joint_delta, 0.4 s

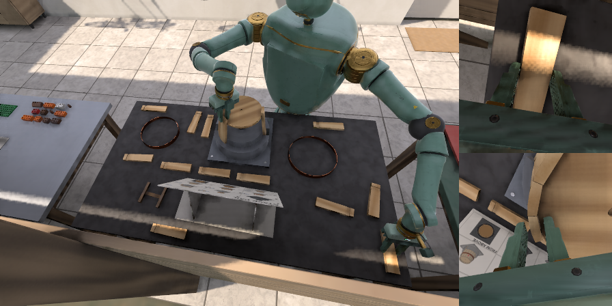R joints 98 22 -71 94 134 -138 -134, 523 -88 241, 11 -3 -99, -96 25 -11, 23. L joints 78 74 -92 55 -100 53 -2, 501 692 18, 33 18 -93, 49 -87 0, 39. Torso joints 268. Base. Camera 946 356 943, -37 -38 -85, -64 76 -6

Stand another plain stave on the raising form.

R553492482515497531599507 L578539508573446648498489
